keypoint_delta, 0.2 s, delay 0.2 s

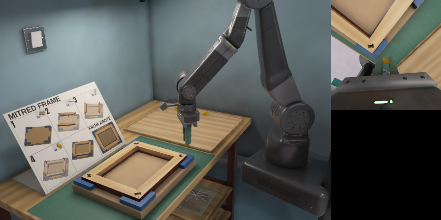R 64 557 1089, 0 100 1, -21 -1 98, 17. Base. Camera 1470, -1 37 93, 100 3 0

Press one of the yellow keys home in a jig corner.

R470508450496501514503501481 B500500500
